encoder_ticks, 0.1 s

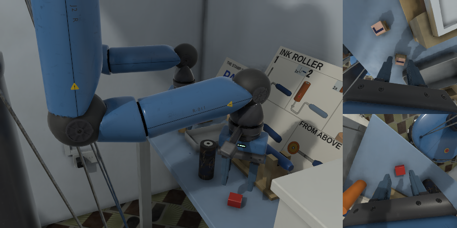R joints 7 -10 110 0 -100 -53, 370 -252 71, 0 0 -100, -72 69 0, 46. L joints -21 -2 95 0 -93 -106, 400 95 31, 0 0 -100, 80 -60 0, 38. Torso joints 725. Base. Camera 8 -707 526, 36 81 -46, 92 -40 1
2130,1935,3301,2049,907,1439,46,1811,2024,3131,2047,987,843,38,725,0,0,2048

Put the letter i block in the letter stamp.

2130,1935,3301,2049,907,1439,46,1811,2021,3121,2047,1006,843,13,725,0,0,2048
